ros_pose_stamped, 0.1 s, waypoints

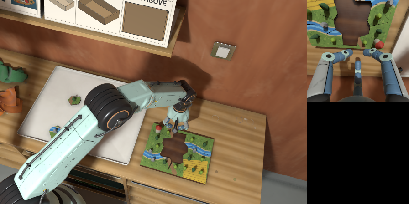R 486 -373 111, 0 0 -100, 46 89 0, 30, tips 0 -23 146, 20 12 146, -20 12 146. Base. Camera -83 -381 1200, 51 10 -85, 27 -96 4
pose: {position: {x: 0.4862, y: -0.3730, z: 0.1108}, orientation: {x: 0.236, y: 0.972, z: -0.001, w: 0.001}}
gripper: {position: 0.0300}
thumb: {thumb_x: 0.0000, thumb_y: -0.0230, thumb_z: 0.1461}
index: {index_x: 0.0197, index_y: 0.0118, index_z: 0.1462}
middle: {middle_x: -0.0198, middle_y: 0.0116, middle_z: 0.1461}
base: {forward: 0.0000, left: 0.0000, turn_left: 0.000}

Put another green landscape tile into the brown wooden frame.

pose: {position: {x: 0.4922, y: -0.3426, z: 0.1119}, orientation: {x: 0.253, y: 0.967, z: 0.001, w: -0.001}}
gripper: {position: 0.0310}
thumb: {thumb_x: 0.0000, thumb_y: -0.0238, thumb_z: 0.1461}
index: {index_x: 0.0201, index_y: 0.0123, index_z: 0.1465}
middle: {middle_x: -0.0201, middle_y: 0.0121, middle_z: 0.1460}
base: {forward: -0.0004, left: 0.0001, turn_left: -0.001}
